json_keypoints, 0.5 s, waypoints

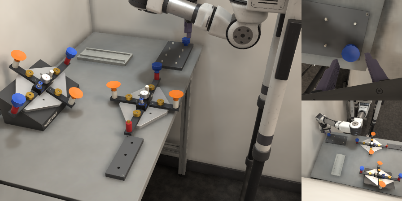R 495 -373 937, 0 0 -100, 38 -93 0, 52. Base. Camera 214 1105 1573, 25 -79 -56, -96 -29 -1
{"arm": {"points": [495.8, -373.3, 1057.1, 481.9, -339.4, 937.2, 509.0, -406.4, 936.9]}, "base": [0.0, 0.0, 0.000]}

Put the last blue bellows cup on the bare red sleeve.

{"arm": {"points": [500.7, -369.4, 1022.8, 486.8, -335.8, 902.8, 513.9, -402.9, 902.7]}, "base": [-0.2, 0.1, 0.000]}
